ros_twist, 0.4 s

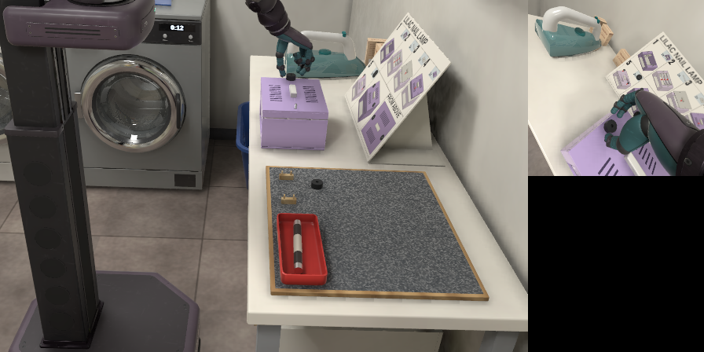R 494 256 134, 0 0 -100, 89 46 0, 39, tips 15 20 124, 24 74 125, 6 74 125, -10 41 66, -22 40 60. Base. Camera 369 -1260 685, 4 86 -50, 100 -1 5

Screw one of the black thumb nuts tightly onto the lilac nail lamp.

twist: {linear: {x: -0.001, y: 0.001, z: 0.001}, angular: {x: 0.00, y: 0.00, z: 2.18}}
gripper: {position: 0.039}
thumb: {thumb_x: 0.000, thumb_y: 0.000, thumb_z: 0.000}
index: {index_x: 0.000, index_y: 0.000, index_z: 0.000}
middle: {middle_x: 0.000, middle_y: 0.000, middle_z: 0.000}
ring: {ring_x: 0.000, ring_y: 0.000, ring_z: 0.000}
little: {little_x: 0.000, little_y: 0.000, little_z: 0.000}
cmd_vel: {linear: {x: 0.000, y: 0.000}, angular: {z: 0.000}}
